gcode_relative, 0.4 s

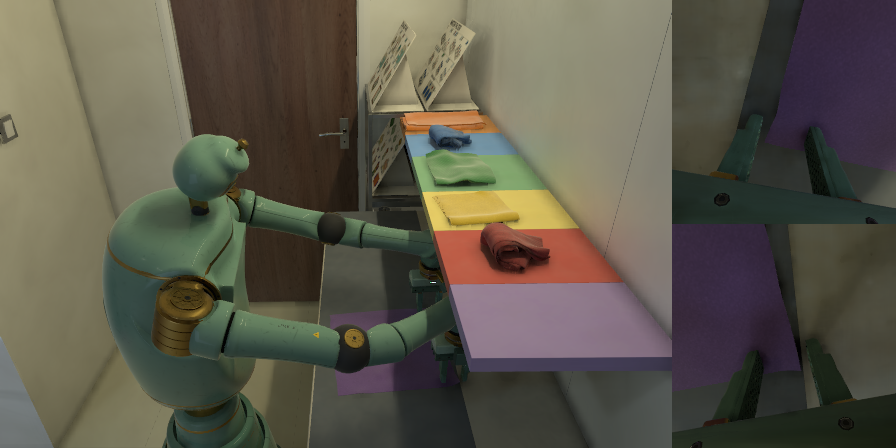R 634 -130 868, -1 0 -100, 100 0 -1, 40. L 633 126 868, -1 0 -100, -100 0 1, 40. Base. Camera 327 -963 1767, 4 87 -49, 100 -7 -3

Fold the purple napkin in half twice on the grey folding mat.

T1 G91 G1 X0.4 Y0.1 Z-6.2
T2 G91 G1 X-0.4 Y-0.4 Z-5.9
